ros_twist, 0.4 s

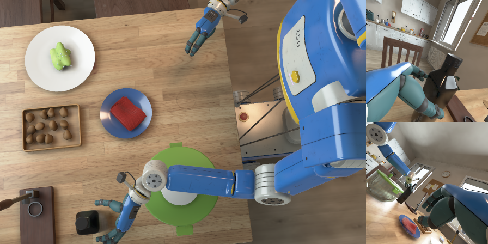R 347 -176 910, 52 56 -65, 44 48 76, 21, tips 15 28 125, 21 65 125, 4 64 125. L 677 324 934, 87 1 -50, 1 -100 0, 88, tips 15 4 124, 21 -98 126, 4 -99 125. Base. Camera 433 320 2160, -2 -21 -98, -99 11 0

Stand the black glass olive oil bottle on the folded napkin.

right_twist: {linear: {x: 0.000, y: 0.000, z: 0.000}, angular: {x: 0.00, y: 0.00, z: 0.00}}
right_gripper: {position: 0.022}
right_thumb: {thumb_x: 0.000, thumb_y: 0.000, thumb_z: 0.000}
right_index: {index_x: 0.000, index_y: 0.000, index_z: 0.000}
right_middle: {middle_x: 0.000, middle_y: 0.000, middle_z: 0.000}
left_twist: {linear: {x: 0.042, y: 0.001, z: -0.009}, angular: {x: 0.00, y: 0.00, z: 0.00}}
left_gripper: {position: 0.085}
left_thumb: {thumb_x: 0.000, thumb_y: 0.009, thumb_z: -0.001}
left_index: {index_x: 0.000, index_y: -0.001, index_z: 0.001}
left_middle: {middle_x: -0.001, middle_y: 0.003, middle_z: 0.000}
cmd_vel: {linear: {x: 0.000, y: 0.000}, angular: {z: 0.000}}
